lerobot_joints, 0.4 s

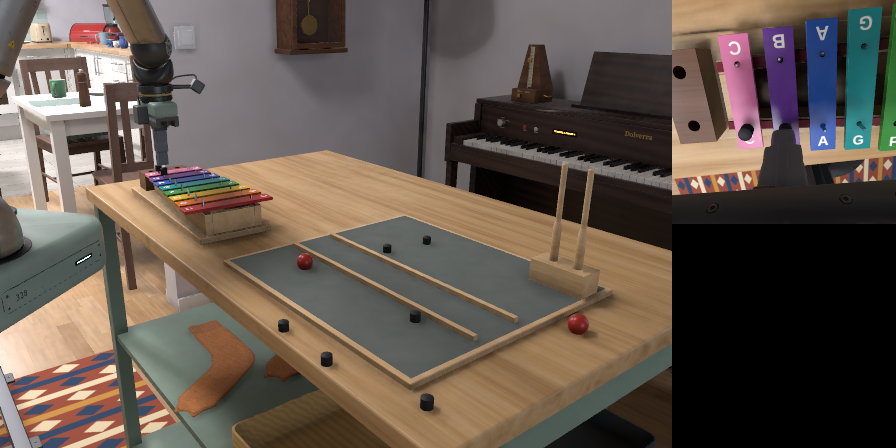R joints -50 25 38 116 -21 46 51, 105 442 901, 0 0 -100, 76 -66 0, 0. Torso joints 464. Base. Camera 776 -671 1186, -24 91 -32, 97 26 0
{"j1.pos": -50.2, "j2.pos": 24.7, "j3.pos": 37.8, "j4.pos": 115.6, "j5.pos": -20.9, "j6.pos": 46.1, "j7.pos": 51.0, "grip.pos": 0, "t1.pos": 464.2, "forward.pos": 0.0, "left.pos": 0.0, "turn_left.pos": 0.0}

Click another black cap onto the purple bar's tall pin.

{"j1.pos": -50.9, "j2.pos": 25.7, "j3.pos": 37.1, "j4.pos": 115.7, "j5.pos": -21.7, "j6.pos": 45.1, "j7.pos": 51.7, "grip.pos": 0, "t1.pos": 464.2, "forward.pos": 0.0, "left.pos": 0.0, "turn_left.pos": 0.0}
